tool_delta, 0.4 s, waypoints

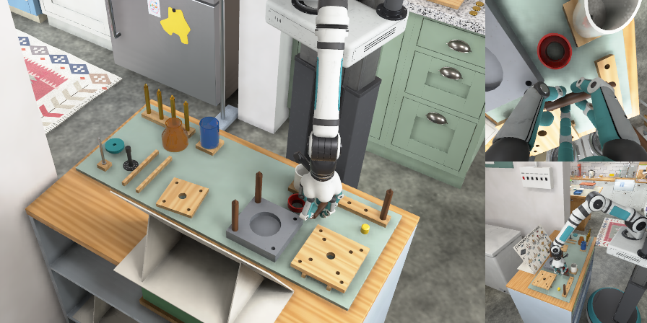R 224 1264 1081, 6 99 8, 94 -3 -35, 20, tips 0 -13 145, 23 -6 146, 12 21 148, -11 13 150, -25 -8 109. Base. Camera 1333, 1 71 70, 100 -2 0

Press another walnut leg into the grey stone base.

R500497394498479486485t500501498i497505498m501494499r501497498l499500500 B500500500
